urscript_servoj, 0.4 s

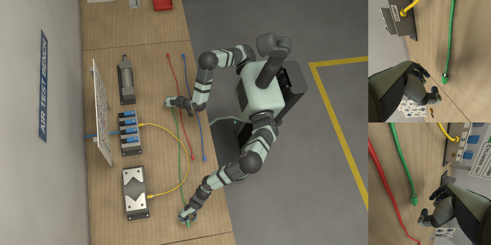R joints 126 -17 42 102 73 -6 -3, 471 -119 46, -14 -68 -72, 98 -2 -17, 16, tips 14 19 91, 14 59 92, 5 36 62, -8 34 55. L joints 141 37 -10 100 23 19 -66, 493 554 45, -9 69 -72, -98 4 17, 17, tips 14 -19 91, 14 -59 91, 5 -36 62, -8 -34 55. Torso joints 695. Base. Camera 620 645 1522, -12 -38 -92, -98 17 6
servoj([2.2038, -0.2884, 0.7326, 1.7774, 1.2696, -0.1126, -0.0501]) # right
rq_move(204) # right
set_thumb([0.014, 0.019, 0.091]) # right
set_index([0.014, 0.059, 0.092]) # right
set_middle([0.005, 0.036, 0.062]) # right
set_ring([-0.008, 0.034, 0.055]) # right
servoj([2.4545, 0.6458, -0.1827, 1.7540, 0.4050, 0.3313, -1.1437]) # left
rq_move(203) # left
set_thumb([0.014, -0.019, 0.091]) # left
set_index([0.014, -0.059, 0.091]) # left
set_middle([0.005, -0.036, 0.062]) # left
set_ring([-0.008, -0.034, 0.055]) # left
set_torso([0.695])
set_base([0.000, 0.000, 0.0000])

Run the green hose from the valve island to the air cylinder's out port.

servoj([2.1960, -0.2873, 0.7290, 1.7832, 1.2697, -0.1092, -0.0386]) # right
set_thumb([0.014, 0.019, 0.090]) # right
set_index([0.014, 0.060, 0.091]) # right
servoj([2.4382, 0.6480, -0.1802, 1.7477, 0.4041, 0.3391, -1.1390]) # left
set_index([0.014, -0.060, 0.091]) # left
set_base([0.000, 0.000, -0.0003])
